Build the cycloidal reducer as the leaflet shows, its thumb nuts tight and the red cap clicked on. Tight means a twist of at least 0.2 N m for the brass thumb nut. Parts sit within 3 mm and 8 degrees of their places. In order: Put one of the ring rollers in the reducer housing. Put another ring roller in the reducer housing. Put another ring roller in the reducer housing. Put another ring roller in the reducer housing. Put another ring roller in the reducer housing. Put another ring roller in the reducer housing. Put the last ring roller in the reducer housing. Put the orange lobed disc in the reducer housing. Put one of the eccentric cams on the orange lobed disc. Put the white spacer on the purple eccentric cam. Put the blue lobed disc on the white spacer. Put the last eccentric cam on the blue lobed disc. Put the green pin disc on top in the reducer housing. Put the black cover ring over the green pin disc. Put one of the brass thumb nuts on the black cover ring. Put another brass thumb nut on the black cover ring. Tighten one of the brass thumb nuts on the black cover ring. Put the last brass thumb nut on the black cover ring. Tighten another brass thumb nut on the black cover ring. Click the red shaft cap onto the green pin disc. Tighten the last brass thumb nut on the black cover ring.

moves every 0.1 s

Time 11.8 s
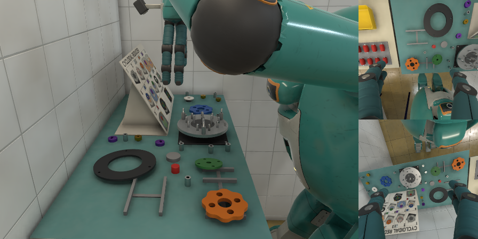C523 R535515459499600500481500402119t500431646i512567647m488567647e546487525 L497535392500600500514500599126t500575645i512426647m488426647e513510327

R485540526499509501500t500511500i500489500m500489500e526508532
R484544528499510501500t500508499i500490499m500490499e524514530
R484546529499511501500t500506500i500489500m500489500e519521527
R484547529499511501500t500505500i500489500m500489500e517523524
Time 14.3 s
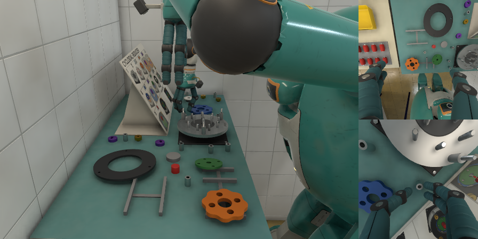C523 R504604511494600496424493436022t500479645i512519646m488519646e567525553 L497535392500600500514500599126t500575645i512426647m488426647e512510327

R499515498
R500515498e495504498
R500511499
R500506500
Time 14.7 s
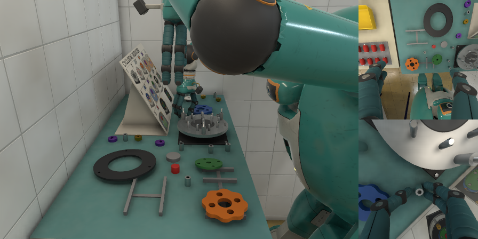C523 R503609511494600496424493435022t500479645i512519646m488519646e566527553 L497535392500600500514500599126t500575645i512426647m488426647e512510327

hold
R500500500
hold
Rt500504500i500497500m500497500
Rt500505500i500496500m500496500
hold
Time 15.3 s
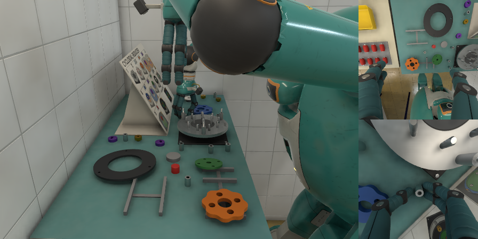C523 R504610511494600496424493435018t500482645i512517646m488517646e566527553 L497535392500600500514500599126t500575645i512426647m488426647e512510327

Rt500505500i500496500m500496500
Rt500505500i500496500m500496500
Rt500505500i500496500m500496500
Rt500505500i500496500m500496500
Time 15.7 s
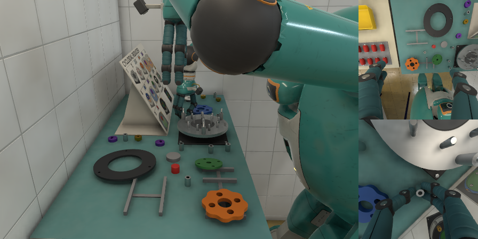C523 R504610511494600496424493435009t500487646i512513646m488513646e566527553 L497535392500600500514500599126t500575645i512426647m488426647e512510327

Rt500499500i500501500m500496500
Rt500502499i500499500m500499500
Rt500505497i500496498m500497498
Rt500509496i500494498m500496498
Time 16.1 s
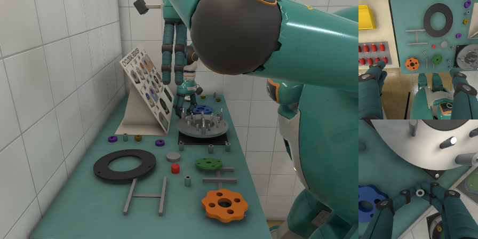C523 R503610511494600496424493435008t500488645i512513647m488512647e566527553 L497535392500600500514500599126t500575645i512426647m488426647e512510327

Rt500506497i500495498m500497498
Rt500505498m500497499
hold
Rm500496499
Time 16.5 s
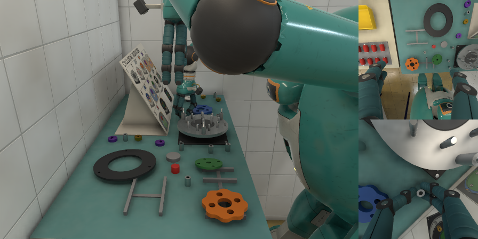C523 R504610511494600496424493435006t500489645i512512646m488512646e566527553 L497535392500600500514500599126t500575645i512426647m488426647e512510327

Rt500505498
hold
R500498500t500506498i500495498
R501489500m500495498
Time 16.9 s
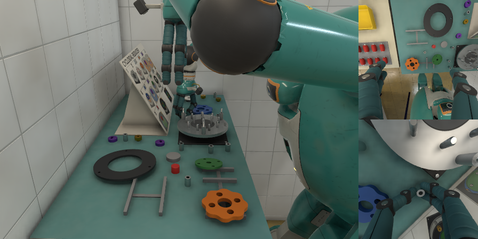C523 R504609511494600496424493435006t500489645i512512646m488512646e566527553 L497535392500600500514500599126t500575645i512426647m488426647e512510327

R502479499500499500500
R507470495500496500500
R512466490500493500500
R521469483500487500500
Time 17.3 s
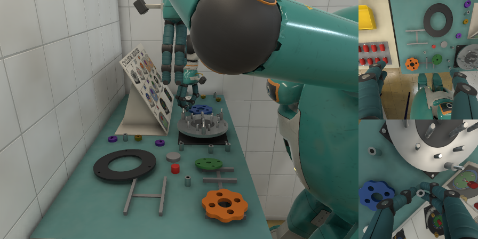C523 R506598508494600496428493431005t500489645i512512646m488511646e569521554 L497535392500600500514500599126t500575645i512426647m488426647e512510327

R529475476500481499500i500494498
R535482472500477499500t500507497m500495498
R536489471500476499500
R532497475500480499500
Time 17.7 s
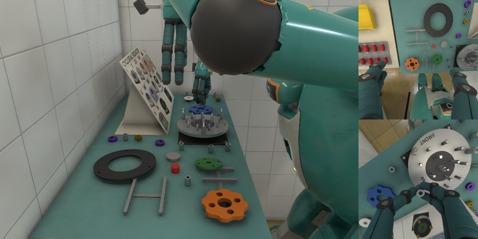C523 R521589497496600494453493412005t500489645i512512646m488511646e573517555 L497535392500600500514500599126t500575645i512426647m488426647e512510327

R524502480499485500500
R514507488499491500500e499501500
R506509495499496499500e498500499
R502506498
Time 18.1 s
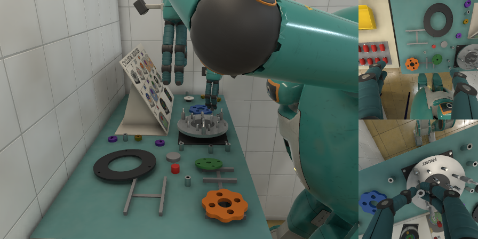C523 R528592491497600493468493406005t500489645i512512646m488511646e572517554 L497535392500600500514500599126t500575645i512426647m488426647e512510327

hold
R501501500500500500500
hold
hold
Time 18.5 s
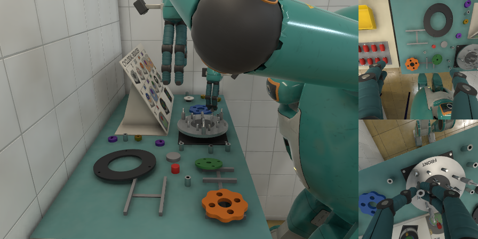C523 R528592491497600493468492406005t500489645i512512646m488511646e572517554 L497535392500600500514500599126t500575645i512426647m488426647e513510327

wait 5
R500500501
hold
hold
hold
R500501500
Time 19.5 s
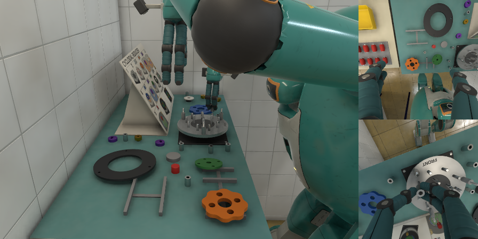C523 R528592491497600493468492406005t500489645i512512646m488511646e573517555 L497535392500600500514500599126t500575645i512426647m488426647e513510327

R500503500
R500504500
R500504500
R500504500
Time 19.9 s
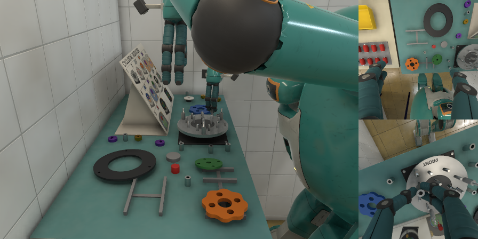C523 R528594491497600493468492406005t500489645i512512646m488511646e572518555 L497535392500600500514500599126t500575645i512426647m488426647e513510327

R500504500
R500504499
R501503499
R501502500
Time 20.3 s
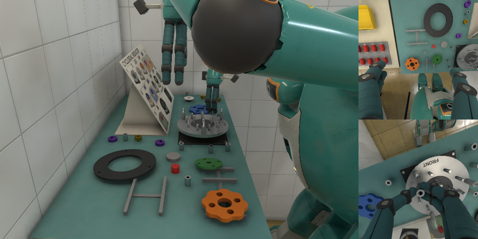C523 R529595491497600493468492406005t500489645i512511646m488511646e572519554 L497535392500600500514500599126t500575645i512426647m488426647e513510327

hold
R500500500
hold
R500501500
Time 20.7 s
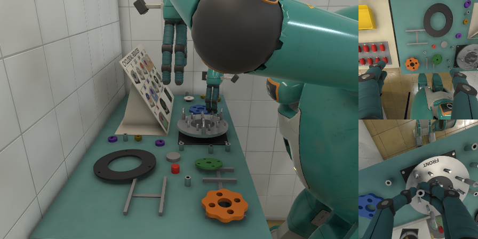C523 R529595491497600493468492406005t500489645i512511646m488511646e572519554 L497535392500600500514500599126t500575645i512426647m488426647e513510327

R500504500
R500508500
R500509501
R500508501
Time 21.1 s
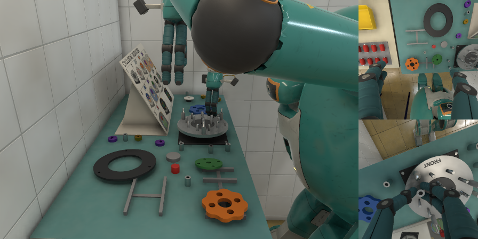C523 R528598491497600493468492406005t500490645i512512646m488511646e571520554 L497535392500600500514500599126t500575645i512426647m488426647e513510327

R501506500
R501505500
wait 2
Rt500506498m500494498
hold
Rt500504498i500496498m500495498
Rt500501499i500498499m500498499
Rt500499500i500501500m500501500
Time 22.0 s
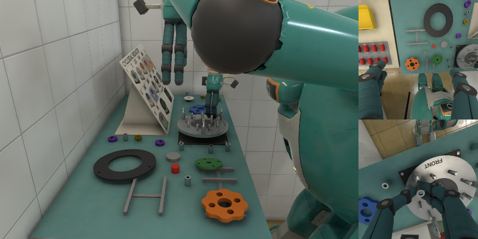C523 R529600491497600493468492406006t500489645i512512646m488512646e571521554 L497535392500600500514500599126t500575645i512426647m488426647e513510327

Rt500498500i500502500m500502500
Rt500497500i500503500m500503500
Rt500496500i500504500m500504500
Rt500494500i500506500m500506500
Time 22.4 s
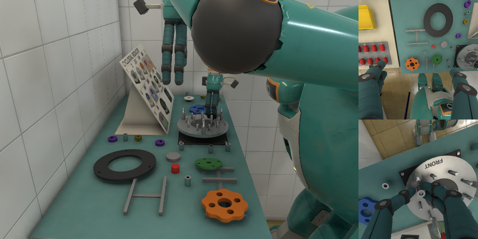C523 R529600491497600493468492406013t500486645i512515646m488516646e571521554 L497535392500600500514500599126t500575645i512426647m488426647e513510327

Rt500495500i500504500m500506500
Rt500496500m500504500
Rm500500501
hold
hold
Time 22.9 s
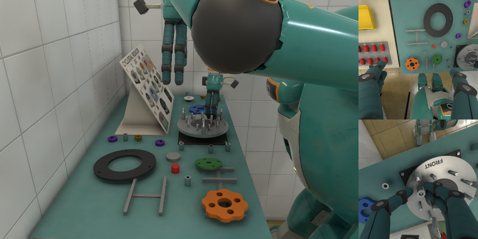C523 R529600491497600493468492406021t500481645i512519646m488519647e571521554 L497535392500600500514500599126t500575645i512426647m488426647e513510327

R500490501t500499501m500499500 L505509508500501500500t500492500i500509500m500509500e500496501
R500479505i500500501 L511519516500503500500t500488500i500512500m500512500e501491502
R500472519501500500500 L518529525499505501500t500488500i500511500m500511500e500487507
R500471534502500499500 L523537533499506501500t500491499i500511499m500511499e494493517
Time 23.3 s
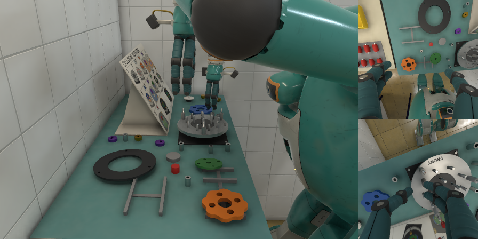C523 R529591497497600494468493406022t500480646i512519647m488518647e576517556 L503545400498600499519501598108t500563646i512438647m488438647e513506328

R502478545503500499500 L526542536499507500500t500493500i500511500m500511500e487507526
R503485549503500499500 L526542537499507500500t500494500i500511500m500511500e484515532
R503488548502500499500 L525541536499507500500t500494500i500512500m500512500
R503491545502500499500 L525542535499507500500t500493500i500512500m500512500
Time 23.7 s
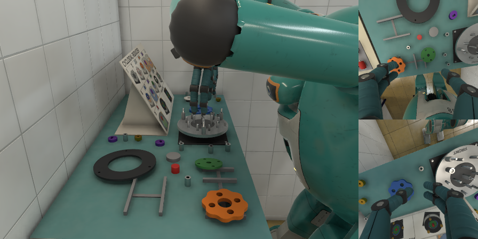C523 R530584518498600497468497405022t500480646i512519647m488518647e591509557 L514563416498600496530504595087t500556646i512451647m488451647e506511342

R503495538503500499500 L525543536499507501500t500493500i500512500m500512500
R503499529 L525543538500507501500t500492500i500512500m500512500
R502504518 L525543538500506500500t500492500i500512500m500512500
R500506508501500500500 L525542537499506500500t500491500i500512500m500512500
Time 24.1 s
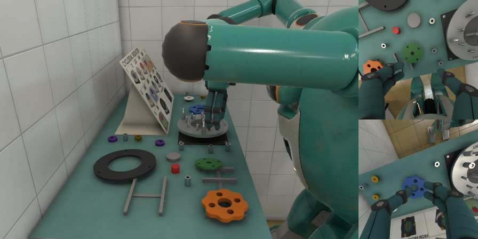C523 R531584529499600499468499405022t500480646i512519647m488518647e598507557 L526582433497600495539506592065t500547646i512465647m488465647e502522362

R499504503 L525541535499507500500t500491500i500512500m500512500
L525539533499507500500t500491500i500512500m500512500
L521534528500505501500t500489500i500511500m500511500
L515528520500504501500t500488500i500505500m500505500
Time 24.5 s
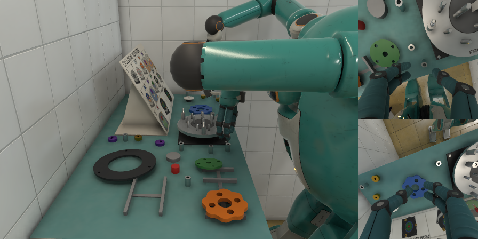C523 R531585529499600500468500405022t500480646i512519647m488518647e597507557 L535599446496600493547508588040t500535646i512478647m488478647e505532382

L508520510t500488500i500504500m500504500
L503513503t500487500
L500506500t500497499i500504499m500504499
Lt500489496i500510497m500510497
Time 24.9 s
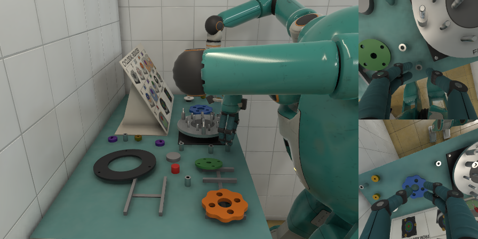C523 R531585529499600500468500405022t500480646i512519647m488518647e597507557 L537604448496600493548508587026t500524645i512481646m488481646e506536385

Lt500497499i500502499m500502499
L500500500t500489497i500505498m500505498
Lt500501502i500495502m500495502
hold
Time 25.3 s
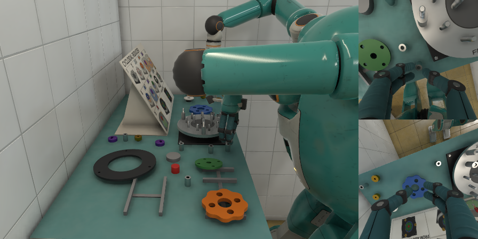C523 R531585529499600500468500405022t500480646i512519647m488518647e597507557 L537604448496600494548508587016t500517644i512484646m488484646e506536385

hold
hold
L501508501i500499500m500499500
L501515502
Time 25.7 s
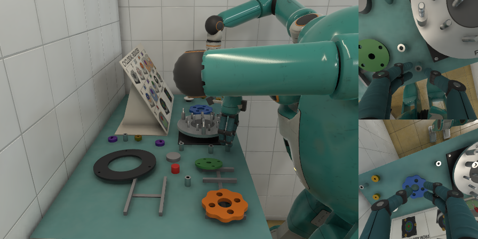C523 R531585529499600500468500405022t500480646i512519647m488518647e597507557 L537606448496600493548508587022t500520645i512481647m488481647e506537385

L501515502
L501510501
L501505500
hold
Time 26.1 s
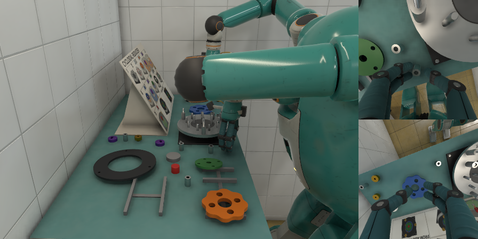C523 R531585529499600500468500405022t500480646i512519647m488518647e597507557 L537610448496600494548508587022t500520645i512481647m488481647e507539386

hold
Lt500496500i500505500m500505500
Lt500495500
Lt500495500i500505500m500505500
Lt500495500i500506500m500506500
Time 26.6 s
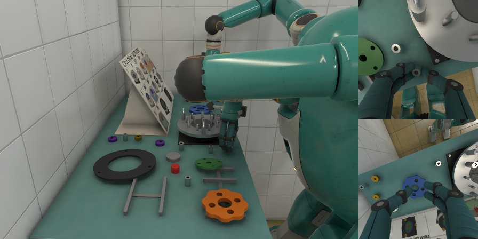C523 R531585529499600500468500405022t500480646i512519647m488518647e597507557 L537610448496600494548508587013t500516645i512485647m488485647e507539386

Lt500495500i500506500m500505500
Lt500495500i500506500m500506500
Lt500499500i500501500m500506500
Lm500506500
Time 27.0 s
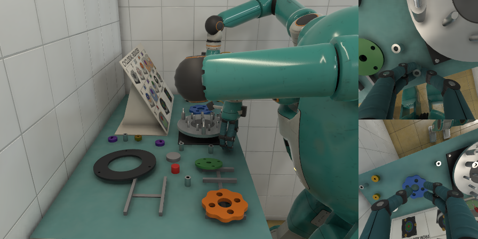C523 R531585529499600500468500405022t500480646i512519647m488518647e597507557 L537610448496600494548508587007t500513646i512488648m488490647e507539386

Lt500496498i500504498m500502498
Lt500492497i500507498m500503498
Li500507498
Lm500504498
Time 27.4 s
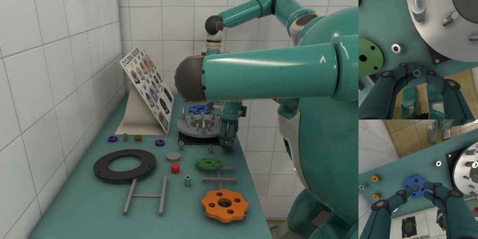C523 R531585529499600500468500405022t500480646i512519647m488518647e597507557 L537610448496600494548508587005t500512645i512489647m488491647e507539386

hold
hold
L499490501
L498479505
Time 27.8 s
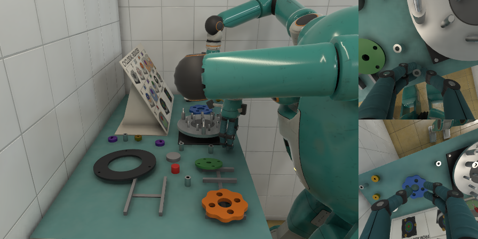C523 R531585529499600500468500405022t500480646i512519647m488518647e597507557 L537607449496600493548508587005t500512645i512489647m488491646e507538386

L496473516500501500500t500493497i500507497
L494471527500502500500
L491472535500503500500
L490476538500503500500
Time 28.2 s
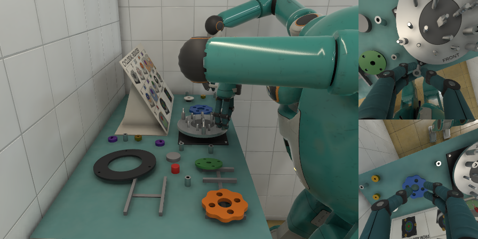C523 R531585529499600500468500405022t500480646i512519647m488518647e597507557 L534595461496600494551508586004t500512645i512490647m488491646e509531394

L492483534500503500500
L494490527
L496498517
L498504508t500492497m500505498
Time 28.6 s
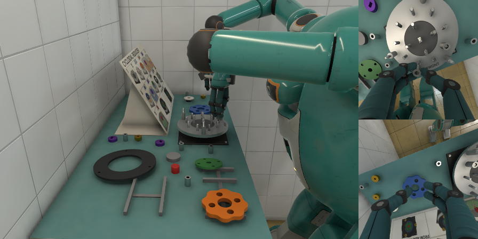C523 R531585529499600500468500405022t500480646i512519647m488518647e597507557 L531591471496600493553508585004t500512645i512490647m488491646e513528403

L499504503i500507497
hold
hold
Li500508497
L500500499500501500500
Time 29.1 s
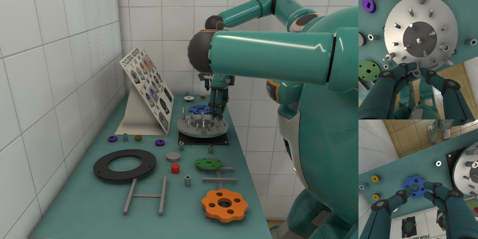C523 R531585529499600500468500405022t500480646i512519647m488518647e597507557 L531592472496600494553508585004t500512645i512490647m488491646e514529404

Lt500491497
L500500500500500500500
hold
hold
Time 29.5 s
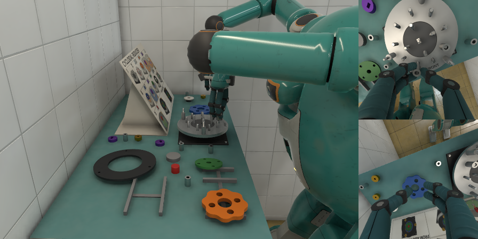C523 R531585529499600500468500405022t500480646i512519647m488518647e597507557 L531592472496600494553508584004t500511646i512490647m488491646e514529404

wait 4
L500501501
L500503501
L500504501
L500504500501500500500
